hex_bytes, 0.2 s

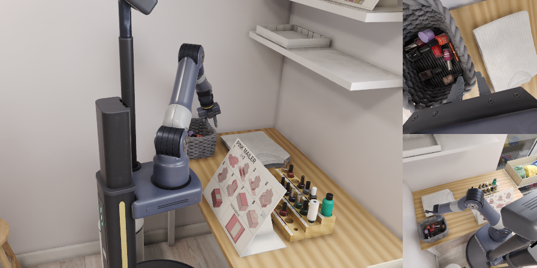R 95 871 1898, 24 95 19, 93 -28 22, 30. Base. Camera 1034, 2 44 90, 100 -4 0

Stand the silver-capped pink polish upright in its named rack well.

8E169487788F85A873B9E800800800
